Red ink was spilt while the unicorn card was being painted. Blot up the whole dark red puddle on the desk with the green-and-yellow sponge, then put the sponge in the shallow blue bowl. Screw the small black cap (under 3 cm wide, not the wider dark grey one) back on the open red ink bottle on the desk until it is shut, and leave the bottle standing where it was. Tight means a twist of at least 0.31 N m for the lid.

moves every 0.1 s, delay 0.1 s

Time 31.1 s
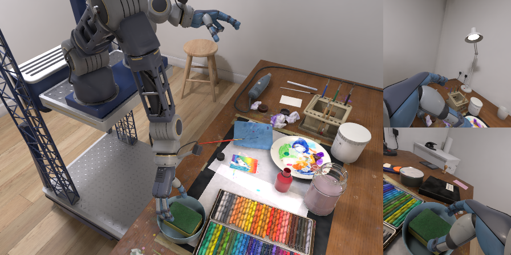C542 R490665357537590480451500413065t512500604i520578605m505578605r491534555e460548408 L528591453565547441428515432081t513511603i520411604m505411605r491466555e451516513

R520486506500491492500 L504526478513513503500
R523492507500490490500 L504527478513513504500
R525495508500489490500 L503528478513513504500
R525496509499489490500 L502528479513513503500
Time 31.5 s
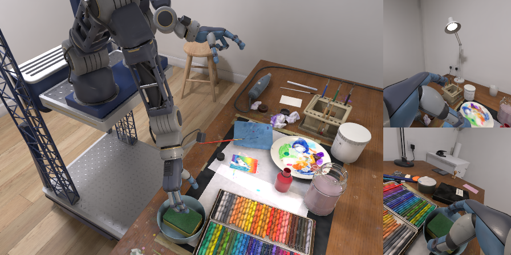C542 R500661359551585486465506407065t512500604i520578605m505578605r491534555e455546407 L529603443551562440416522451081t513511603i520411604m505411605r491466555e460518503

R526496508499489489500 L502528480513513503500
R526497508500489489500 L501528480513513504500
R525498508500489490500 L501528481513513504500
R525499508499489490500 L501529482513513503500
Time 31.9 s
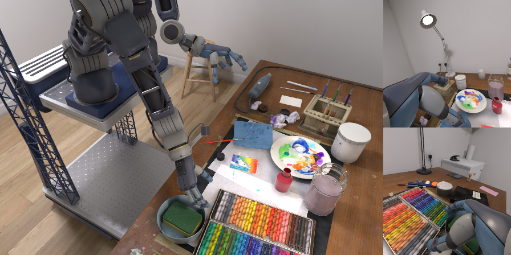C542 R512660363565576495481509402065t512500604i520578605m505578605r491534555e452550401 L530616435537576446407526473081t513511603i520411604m505411605r491466555e468522495

R526500507499488489500 L500530482513513503500
R526501507500488489500 L499531482513513503500
R525502508500489490500 L499531483513513503500
R525503508500489490500 L499531484513513504500
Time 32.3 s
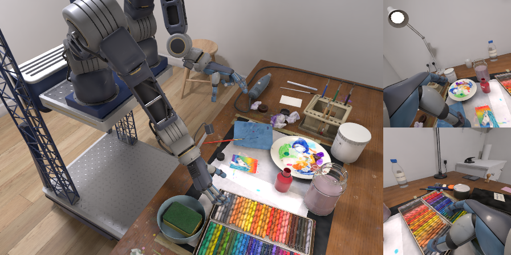C542 R524660366576565506500509400065t512500604i520578605m505578605r491534555e450557394 L529631427524587456403525497081t513511603i520411604m505411605r491466555e477527486

R525505508500489489500 L498531485513513504500
R525506507499489489500 L497532485513513503500
R525507507499489489500 L497533486513513503500
R525508507500489490500 L497533486513513503500
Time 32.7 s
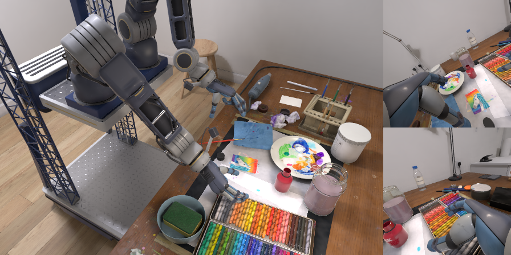C542 R534662369582555517515507401065t512500604i520578605m505578605r491534555e449566387 L528643421513594469403519517081t513511603i520411604m505411605r491466555e482532479

R526508507500489490500 L496533487513513503500
R525508507500489490500 L495533488513513504500
R522508507499490490500 L495532489513512504500
R520507506499491491500 L495530490512511503500
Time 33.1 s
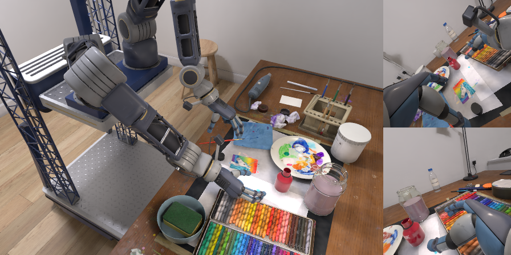C542 R545666372585542530532504405065t512500604i520578605m505578605r491534555e448580381 L526658416504599487408509538081t513511603i520411604m505411605r491466555e486541469

R517505505500493493500 L495525492509509502500
R513503504500495495500 L496519495507507502500
R507501503500497497500 L498510498504504501500
hold
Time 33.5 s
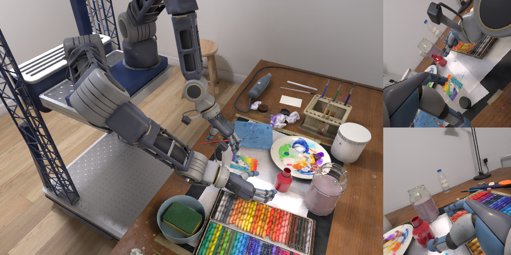C542 R552668374586535538541500409065t512500604i520578605m505578605r491534555e448592378 L524668414500600500413500550081t513511603i520411604m505411605r491466555e486548461

R499499500
hold
hold
hold
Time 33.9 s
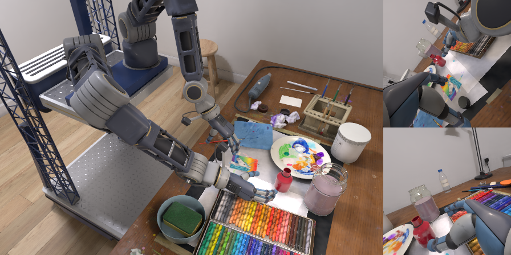C542 R552668374586534539541500409065t512500604i520578605m505578605r491534555e448593378 L524669414500600500414500550081t513511603i520411604m505411605r491466555e486549460

hold
L499498501
hold
hold
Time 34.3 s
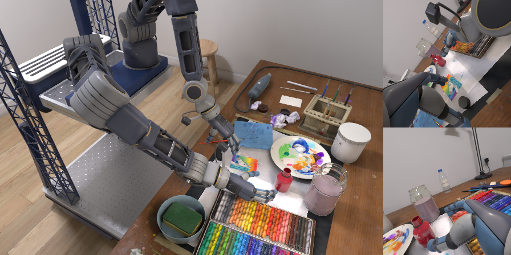C542 R552668374586534539541500409065t512500604i520578605m505578605r491534555e448593378 L524668414500600500414500550081t513511603i520411604m505411605r491466555e486549460

hold
R507504505t500497500i500503500m500503500 L500506502t500489501i500514501m500512500
R515509509 L501512503t500488501
R520512511t500498500i500502500m500502500 L502517503500501500500t500486501i500512500m500512500
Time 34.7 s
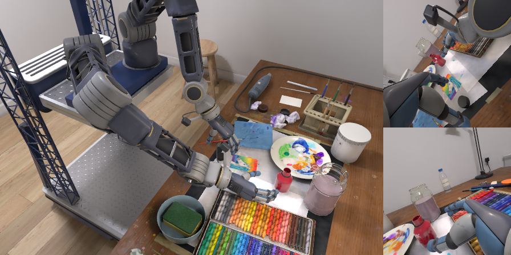C542 R554669375586534539541500409068t512499604i520580605m505580605r491534555e449594378 L525670414500600500413500550074t513505604i520420606m505417605r491466555e487549460

R523511512500500500500 L501519503t500497500i500499500m500501500
R524509513 L501519502t500485500i500506500m500508499r500500499
R524506513 L500516502t500496500i500504500m500505500r501500500
R520503511 L499512501m500505500r500500501
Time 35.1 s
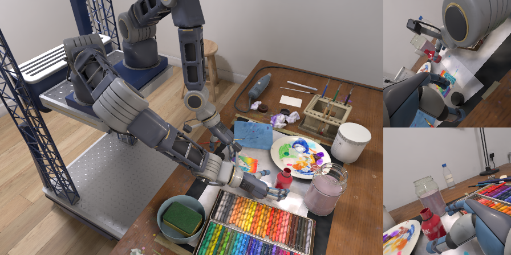C542 R564674379585534539542500409071t512498604i520581605m505581605r491534555e458600381 L525678415500600500414500551052t513492605i520427606m505426605r491466555e492555458

R515502508 L499508501t500492499i500504500m500505500r500500499
R508500504 L500504501t500501500i500500499m500501500r499500500e505505500
R502499502 Li500499500e503502501
Lt500505500m500498500r500500501
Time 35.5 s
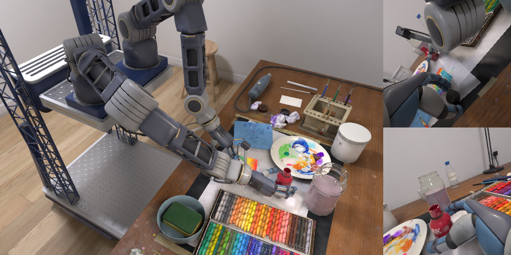C542 R570675382585534539542500409071t512498604i520581605m505581605r491534555e463602385 L525682415500600500414500551048t513490605i520430605m505430605r491466555e494559457

L499499500
Rt500505500i500495500m500495500 Lt500495500i500506500m500506500
Lt500488500i500512500m500512500
Rt500505500i500496500m500495500 Lt500488500i500512500m500512500
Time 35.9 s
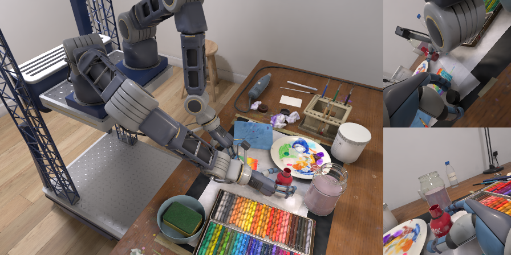C542 R570675382586534539541500409065t512500605i520578605m505578605r491534555e463602385 L525682415500600500414500551045t513490605i520432605m505432605r491466556e494559457

Rt500505500i500496500m500495500 Lt500489500i500512500m500511500
Rt500505500i500495500m500495500 Lt500497499i500503499m500502499
R500499501t500505500m500495500 Lt501486496i499508498m500507498r500500498
Rt500504500i500496500m500495500 Lt503476491i498512496m500511495
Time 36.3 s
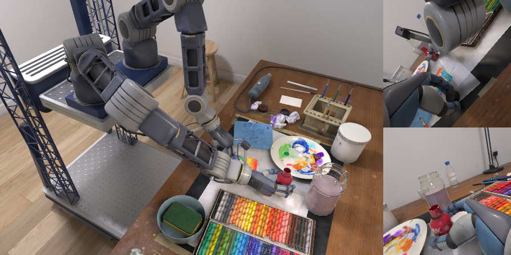C542 R570675382586534539541500409052t513507605i520572605m505571605r491534555e463602385 L525682415500600500414500551023t513478604i520443605m505444604r491466555e494559457

Rt500504500i500495500m500495500 Lt503472489i498515496m499513495r500500497
Rt500504500i500495500m500495500 Li498515495
Rt500504500i500495500m500495500 Lt502479493i499513496m500510496r500500498
Rt500499500i500495500m500499500 Lt502481494i499512497m500509497r500500498
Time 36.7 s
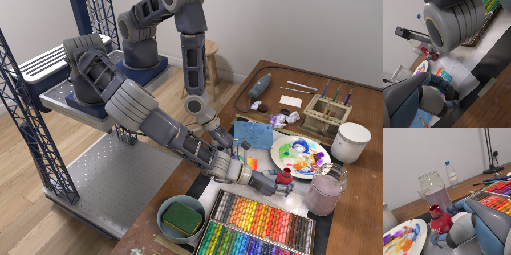C542 R570675382586534539541500409044t513510605i520567605m505567606r491534555e463602385 L525682415500600500414500551019t513476604i520444605m504445604r491466553e494559457

Ri500495500 Lt502482494i499511497m500508497r500500498
Rt500508500i500498500m500496499 Lt502484495i498509497r500500498
Rt502523496i499492498m500489497r500500498 Lt501485496i498509498m500507498r500500498
Rt503535491i499486497m499484495 Lt501487496i498508498m500506498r500499498
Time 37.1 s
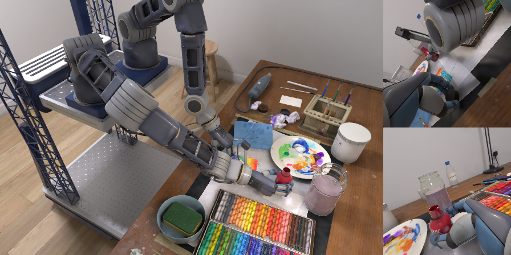C542 R570675382586534539541500409042t513510605i520565606m505565605r491534555e463602385 L525682415500600500414500551020t513477604i520444605m505445604r491466550e494559457

Rt503536489i499483496m499483494r500500497 Lr500499498
Rt503536489i498482496m499481494 Lt501487497i499507498
Rr500500498 Lt501488497m500505498r500499499
Rt503535488i498482496r500500498 Lt501487497r500499499
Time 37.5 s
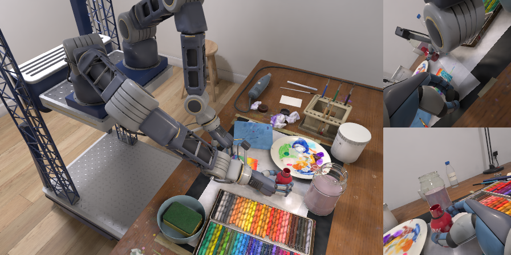C542 R570675382586534539541500409039t513513605i520564605m505565605r491534552e463602385 L525682415500600500414500551021t512478604i520444605m505445605r491465548e494559457

Rt503536488r500500498
L500497501
Rr500501498 L502487503
L505476505500499500500
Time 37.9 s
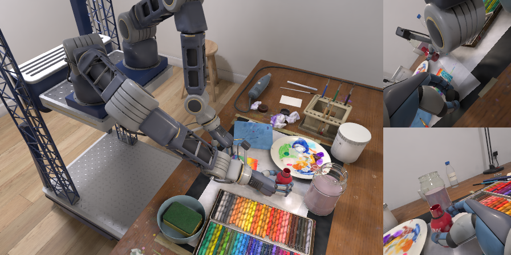C542 R570675382586534539541500409039t513513605i519564605m505565605r491534550e463602385 L526680415500600500414500551021t512478604i520444605m505445604r491464547e494557458

L513468505500497500500
Rt502535488r500501498 L522465504500494500500
L529469501501490500500
L532476499501488500500e477496488
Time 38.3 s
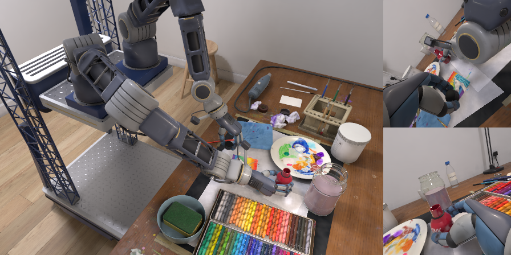C542 R570675382586534539541500409039t513513605i519564605m505565605r491535548e463602385 L533668416500600500411500545021t512478604i520444605m505445604r491464547e489550461

L530480497500488500500e477504483
L526484496500490499500e484507485
L521488494499492499500e499505495
R499500500 L520490496500493499500e516502506
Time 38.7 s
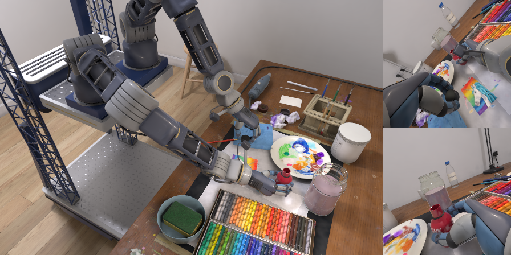C542 R570675382586534539541500409039t513513604i519564605m505565605r491536547e463602385 L546660414500600500404500529021t512478604i520444605m505445604r491464547e481550456

L519491497500493500500e522502511
R499501501 L521491493500491500500
L530490484500487499500
R499502501 L537490474500483500500
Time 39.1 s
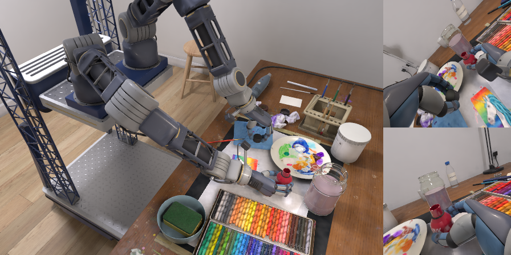C542 R570675382586534539541500409039t513513604i520564605m505565605r491536547e463603385 L554657411500600500402500518021t512478604i520444605m505445604r491464547e488551459

R499503500 L536493466500482500500m500506498
L530497463500484500500t501485495i499508497m500507497
R499503501 L521500463499486500500t502483495i498509497m500508497
L515501467499487499500t502482494i498510497
